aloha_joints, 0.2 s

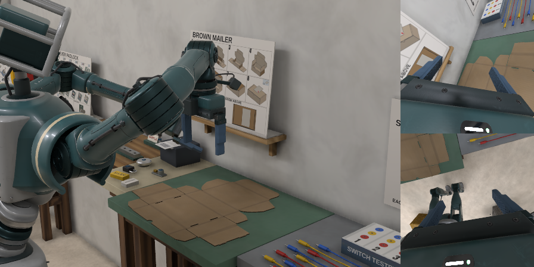R joints -3 119 29 118 -53 96 -142, 321 -325 340, 0 0 -100, 0 -100 0, 110. L joints 101 34 -109 99 53 -16 -2, 591 -2 235, 59 -68 -43, -70 -16 -70, 110. Torso joints 374. Base. Camera -481 -1338 768, 59 75 -30, 78 -62 -2
[1.765, 0.597, -1.906, 1.719, 0.924, -0.286, -0.033, 1.00, -0.059, 2.076, 0.501, 2.055, -0.924, 1.672, -2.478, 1.00, 0.374, 0.000, 0.000, 0.000]

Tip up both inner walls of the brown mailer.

[1.776, 0.633, -1.916, 1.745, 1.172, -0.545, 0.127, 1.00, -0.058, 2.077, 0.502, 2.054, -0.923, 1.673, -2.478, 1.00, 0.373, 0.000, 0.000, 0.000]
